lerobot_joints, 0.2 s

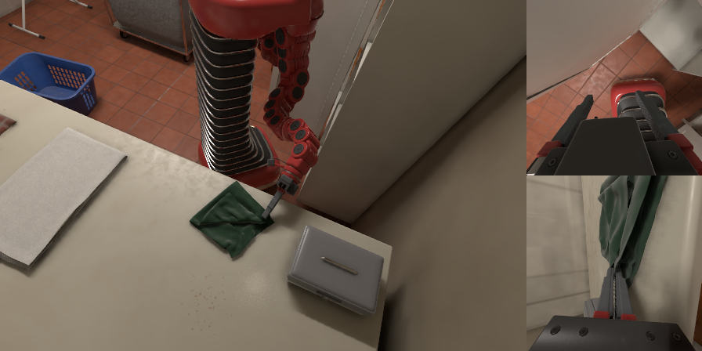R joints 81 10 30 24 3 -30 -36, -214 -737 931, -76 -51 -41, 36 20 -91, 2. L joints -6 4 -33 36 -87 -39 -50, 407 168 697, 0 0 -100, 0 -100 0, 80. Torso joints 566. Camera -451 -1032 1750, 29 45 -84, 92 -38 12
{"right_j1.pos": 81.2, "right_j2.pos": 10.3, "right_j3.pos": 29.8, "right_j4.pos": 24.3, "right_j5.pos": 3.0, "right_j6.pos": -30.1, "right_j7.pos": -35.9, "right_grip.pos": 3, "left_j1.pos": -6.1, "left_j2.pos": 4.4, "left_j3.pos": -33.5, "left_j4.pos": 35.9, "left_j5.pos": -87.4, "left_j6.pos": -38.8, "left_j7.pos": -49.6, "left_grip.pos": 100, "t1.pos": 566.4}

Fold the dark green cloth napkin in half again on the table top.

{"right_j1.pos": 80.4, "right_j2.pos": 10.3, "right_j3.pos": 29.9, "right_j4.pos": 24.1, "right_j5.pos": 2.8, "right_j6.pos": -30.0, "right_j7.pos": -36.3, "right_grip.pos": 0, "left_j1.pos": -6.1, "left_j2.pos": 4.4, "left_j3.pos": -33.5, "left_j4.pos": 35.9, "left_j5.pos": -87.4, "left_j6.pos": -38.8, "left_j7.pos": -49.6, "left_grip.pos": 100, "t1.pos": 566.4}
